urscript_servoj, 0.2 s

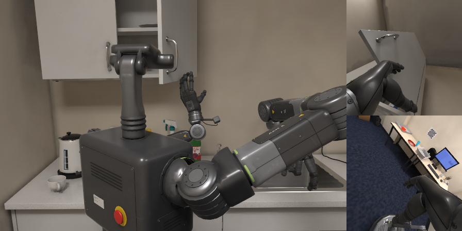R joints 127 36 -119 102 -71 115 -15, 399 -263 1190, 0 0 -100, -34 -94 -1, 91, tips 15 -6 124, 24 100 126, 6 100 126, -10 40 66, -21 39 59. L joints 59 34 -52 94 -94 -80 121, 541 263 1437, 72 33 61, 68 -14 -72, 96, tips 15 12 123, 22 -106 124, 4 -107 126, -13 -107 122, -28 -105 102. Torso joints 396. Camera -441 -596 1560, 68 70 -20, 72 -70 -2
servoj([2.2119, 0.6214, -2.0790, 1.7859, -1.2460, 2.0033, -0.2598]) # right
rq_move(12) # right
set_thumb([0.015, -0.006, 0.124]) # right
set_index([0.024, 0.100, 0.126]) # right
set_middle([0.006, 0.100, 0.126]) # right
set_ring([-0.010, 0.040, 0.066]) # right
set_little([-0.021, 0.039, 0.059]) # right
servoj([1.0384, 0.5949, -0.9017, 1.6329, -1.6366, -1.3956, 2.1099]) # left
rq_move(0) # left
set_thumb([0.015, 0.012, 0.123]) # left
set_index([0.022, -0.106, 0.124]) # left
set_middle([0.004, -0.107, 0.126]) # left
set_ring([-0.013, -0.107, 0.122]) # left
set_little([-0.028, -0.105, 0.102]) # left
set_torso([0.396])

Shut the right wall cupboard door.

servoj([2.2119, 0.6205, -2.0791, 1.7850, -1.2461, 2.0040, -0.2599]) # right
servoj([0.9667, 0.7503, -0.8382, 1.7488, -1.5892, -1.3910, 2.1516]) # left
set_thumb([0.015, 0.013, 0.123]) # left
set_index([0.021, -0.106, 0.124]) # left
set_middle([0.004, -0.106, 0.126]) # left
set_ring([-0.012, -0.106, 0.122]) # left
set_little([-0.029, -0.107, 0.101]) # left
